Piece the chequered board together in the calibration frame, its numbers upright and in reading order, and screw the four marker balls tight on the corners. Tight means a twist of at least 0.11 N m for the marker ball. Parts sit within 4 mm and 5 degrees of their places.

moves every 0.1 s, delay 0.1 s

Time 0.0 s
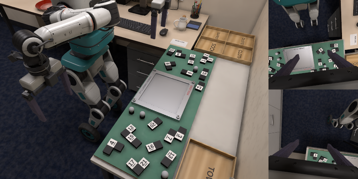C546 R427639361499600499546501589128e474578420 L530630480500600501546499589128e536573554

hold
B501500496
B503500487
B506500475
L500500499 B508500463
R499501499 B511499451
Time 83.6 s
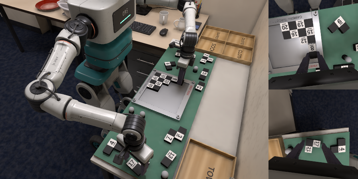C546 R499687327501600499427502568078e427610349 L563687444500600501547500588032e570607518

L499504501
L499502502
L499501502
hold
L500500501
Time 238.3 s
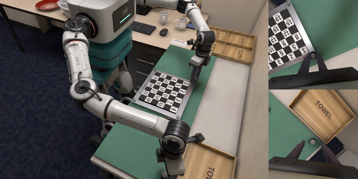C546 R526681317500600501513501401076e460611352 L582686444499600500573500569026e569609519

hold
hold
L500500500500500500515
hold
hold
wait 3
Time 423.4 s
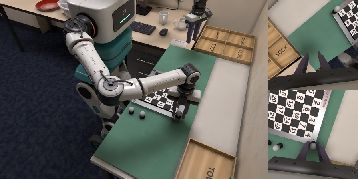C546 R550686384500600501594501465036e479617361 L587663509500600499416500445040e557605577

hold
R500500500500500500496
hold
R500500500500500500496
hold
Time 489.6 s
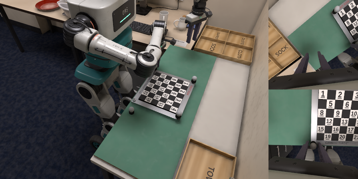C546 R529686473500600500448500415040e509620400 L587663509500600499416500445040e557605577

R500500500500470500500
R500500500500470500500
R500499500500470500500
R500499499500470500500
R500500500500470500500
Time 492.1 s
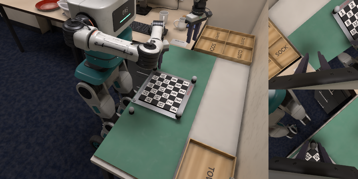C546 R529686471501600500598499520040e511609399 L587663509500600499416500445040e557605577

hold
hold
R500500500500500500496
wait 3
R500500500500500500496
hold
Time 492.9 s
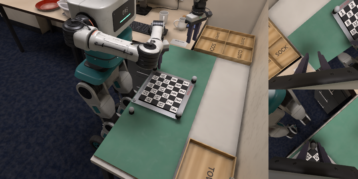C546 R529686471501600500598499520032e511609399 L587663509500600499416500445040e557605577

R500500500500500500496
hold
R500500500500500500496
hold
R501500500500500500496
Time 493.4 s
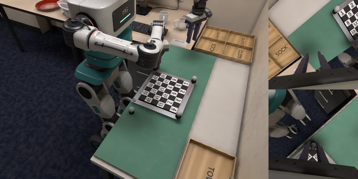C546 R529686471500600500598500520026e511609399 L586663509500600499416500445040e557605577

hold
hold
R500500500
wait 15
R500500500500508500500
R500500500500523500500
R500500500500535500500
R500500500500539500500
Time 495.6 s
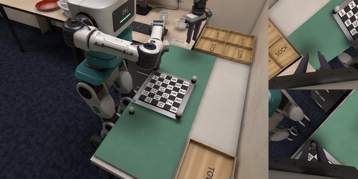C546 R529686471500600500600500497026e511610400 L587663509500600499416500445040e557605577

R500500500500539500500
R500500500500539500500
R500500500500539499500
R500500500500539499500
R500500500500539500500
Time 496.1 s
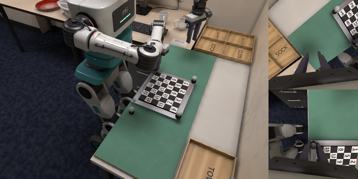C546 R528686471500600500571500430026e511613400 L587663509500600499416500445040e557605577

R500500500500538500500
R500500500500538499500
R500500500500539500500
R500500500500539500500
R500500500500539500500
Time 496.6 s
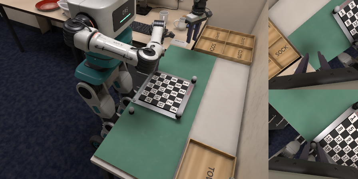C546 R528686472500600500504500400026e510617400 L587663509500600499416500445040e557605577

R500500500500539500500
R500500500500539500500
R500500500500539500500
R500500500500539500500
R500500500500539500500
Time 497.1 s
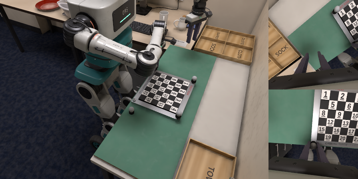C546 R529686473500600500435500424026e509620400 L587663509500600499416499445040e557605577

R500500500500539500500
R500500500500539500500
R500500500500531500500
R500500500500516500500
hold
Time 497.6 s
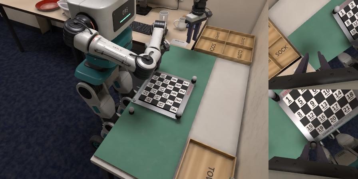C546 R529686473500600500402500479026e508624400 L587663509500600499416500445040e557605577

hold
R500500500500499500515
hold
R500500500500500500500
hold
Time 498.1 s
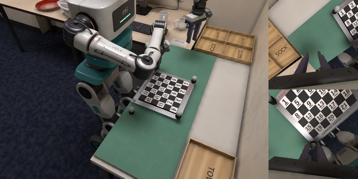C546 R529686473500600500402500480032e508624400 L587663509500600499416500445040e557605577

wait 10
R500500500500500500496
hold
hold
hold
hold
R500500500500500500496
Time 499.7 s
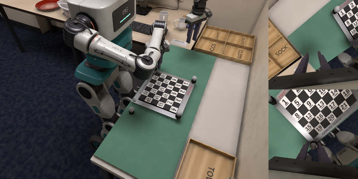C546 R529686473500600500402500480037e508624400 L587663509500600499416500445040e557605577

hold
R500500500500500500496
hold
R500500500500500500496
hold
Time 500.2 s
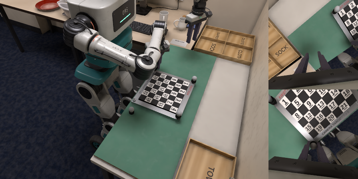C546 R529686473500600500402500480027e508624400 L587663509500600499416500445040e557605577

R500500500500500500496
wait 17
R500500500500500500515
hold
hold
hold
hold
hold
hold
hold
hold
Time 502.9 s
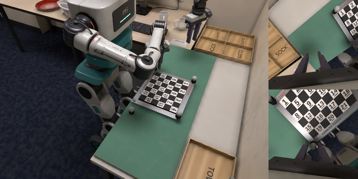C546 R529686473500600500402500480041e508624400 L587663509500600499416500445040e557605577

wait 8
R500500500500494500500
R500500500500482500500
R500500500500473500500
R500500500501470500500
R500500500501470500500
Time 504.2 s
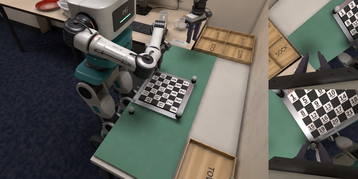C546 R529686473500600500412500452041e509622400 L587663509500600499416500445040e557605577

R500500500500470500500
R500500500500470500500
R500500500501470500500
R500500500501470500500
R500500500500470500500
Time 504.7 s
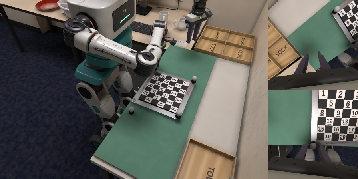C546 R528686473499600501448501415041e509619400 L587663509500600499416500445040e557605577

R500500500500470500500
R500500500501470500500
R500500500501470500500
R500500500501470500500
R500500500501470500500
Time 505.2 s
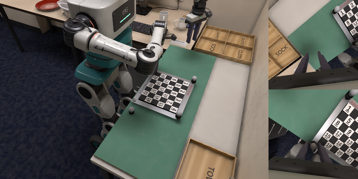C546 R528686472499600501503501400041e510616399 L587663509500600499416500445040e557605577

R500500500500470500500
R500499500500470500500
R500499501501470500500
R500500500501470500500
R500501500500470500500
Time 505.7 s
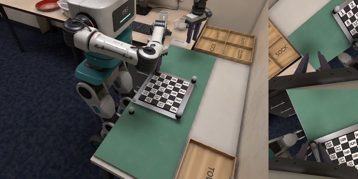C546 R528686472498600501562502422041e511613399 L587663509500600499416500445040e557605577

R500500500500470500500
R500500500501470500500
R500500500501470500500
R500500500500470500500
R500500500500470500500
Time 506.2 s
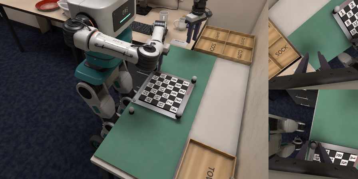C546 R528686471497600501595503469041e511611400 L587663509500600499416500445040e557605577

R500500500501470500500
R500500500501470500500
R500500499500475500500
R500500500500487500500
hold
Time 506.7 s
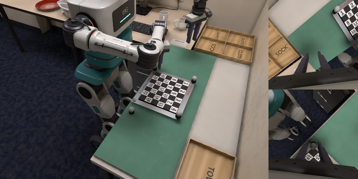C546 R529686471497600500598503520041e511610400 L587663509500600499416500445040e557605577

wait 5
R500500500500500500496
hold
hold
hold
R500500500500500500496
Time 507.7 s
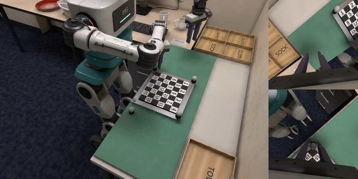C546 R529686471497600500598503520037e511610400 L587663509500600499416500445040e557605577

hold
R500500500500500500496
hold
R500500500500500500496
hold
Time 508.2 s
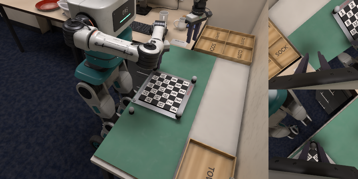C546 R529686471497600500598503520029e511610400 L587663509500600499416500445040e557605577

R500500500500500500496
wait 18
R500500500500503500500
R500500500500509500500
R500500500500514500500
R500500500500515500500
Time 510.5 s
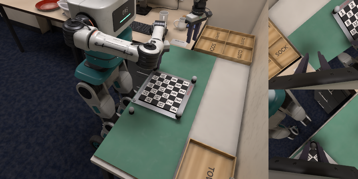C546 R529686471498600500599502514026e511610400 L587663509500600499416500445040e557605577

R500500500500515500500
R500500500499515500500
R500500500499515500500
R500500500500515500500
R500500500500515500500
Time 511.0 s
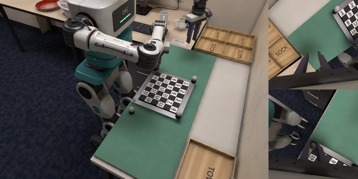C546 R529686471498600501598502482026e511611400 L587663509500600499416500445040e557605577

R500500500500515500500
R500500500500515500500
R500500500500515500500
R500500500500515500500
R500500500500515500500
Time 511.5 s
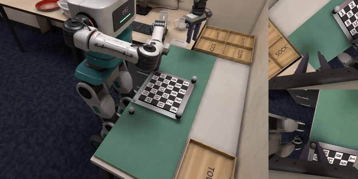C546 R528686471498600501589502455026e511612399 L587663509500600499416500445040e557605577

R500500500500515500500
R500500500499515500500
R500500500499515501500
R500500500500515501500
R500500500500512500500
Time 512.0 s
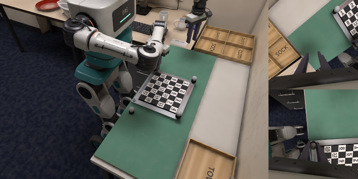C546 R528686471498600501574502433026e511613400 L587663509500600499416500445040e557605577

R500500500500506500500
hold
hold
R500500500500507500500
R500500500500521500500
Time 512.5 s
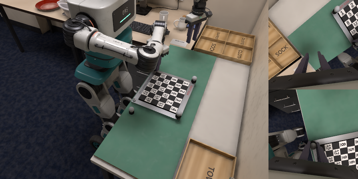C546 R528686471498600501566502425026e511613400 L587663509500600499416500445040e557605577

R500500500500532500500
R500500500499536500500
R500500500499536500500
R500500500499536500500
R500500500499536500500
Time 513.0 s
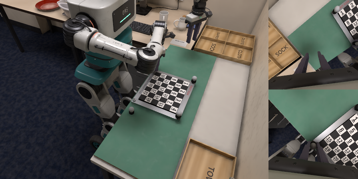C546 R528686472499600502509502400026e510616399 L587663509500600499416500445040e557605577

R500500500499537500500
R500500500499537500500
R500500500499536500500
R500500500499536500500
R500500500499536501500
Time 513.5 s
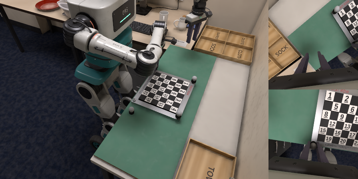C546 R529686473500600501449501414026e509618399 L587663509500600499416500445040e557605577

R500500500499536501500
R500500500499536500500
R500500500499537500500
R500500500500530501500
R500500500500514500500
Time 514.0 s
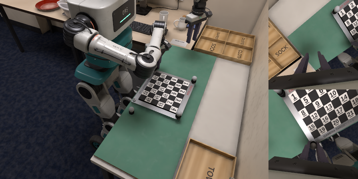C546 R529686473500600500404500473026e508622399 L587663509500600499416500445040e557605577

hold
hold
R500500500500500500515
hold
hold
hold
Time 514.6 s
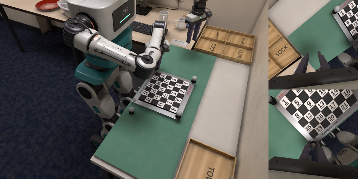C546 R529686473500600500402500480026e508623399 L587663509500600499416500445040e557605577

hold
hold
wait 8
R500500500500494500500
R500500500500482500500
R500500500500473500500
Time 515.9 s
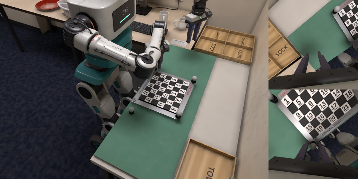C546 R529686473500600500406500467041e509622399 L587663509500600499416500445040e557605577

R500500500501470500500
R500500500501470500500
R500500500500470500500
R500500501500470500500
R500500500501470500500
